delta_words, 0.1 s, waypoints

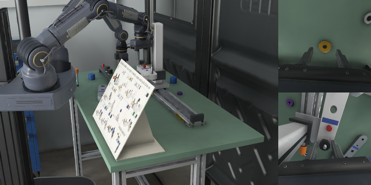R 3 480 1785, 0 100 -1, -78 0 -62, 37. L -114 615 2071, 0 100 0, 33 0 -94, 63. Base. Camera 664, -1 34 94, 100 2 0

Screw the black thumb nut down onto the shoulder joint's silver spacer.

R left 1 down 1 ccw 40 L right 0 tipaway 0 B501499500
